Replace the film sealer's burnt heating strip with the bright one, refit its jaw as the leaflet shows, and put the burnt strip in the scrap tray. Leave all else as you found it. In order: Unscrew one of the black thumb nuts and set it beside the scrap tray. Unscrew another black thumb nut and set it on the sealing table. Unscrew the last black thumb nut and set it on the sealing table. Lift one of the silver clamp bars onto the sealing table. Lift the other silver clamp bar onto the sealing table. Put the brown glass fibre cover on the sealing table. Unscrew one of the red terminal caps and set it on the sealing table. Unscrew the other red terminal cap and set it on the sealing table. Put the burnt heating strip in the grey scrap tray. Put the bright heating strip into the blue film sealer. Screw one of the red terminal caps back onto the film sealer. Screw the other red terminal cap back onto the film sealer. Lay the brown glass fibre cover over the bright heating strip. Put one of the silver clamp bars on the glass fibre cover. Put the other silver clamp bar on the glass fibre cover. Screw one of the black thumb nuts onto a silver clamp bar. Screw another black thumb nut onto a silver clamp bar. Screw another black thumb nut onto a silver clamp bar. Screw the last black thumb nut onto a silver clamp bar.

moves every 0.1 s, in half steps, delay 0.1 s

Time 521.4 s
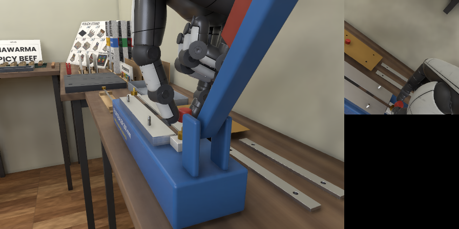C517 R503514328505600494592498539003t522550676i523584678m510564589r486561579l469559572e375458332

R500494500
R500496502
hold
R498498500
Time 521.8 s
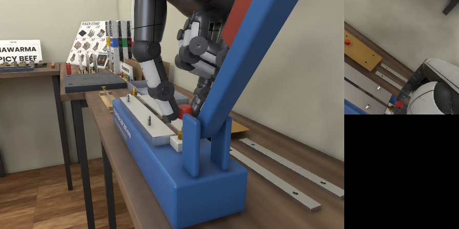C517 R503513328505600494592498539003t522550676i523584678m510564589r486561579l469559572e375458332

hold
hold
R501496508
R503494519
R508494532
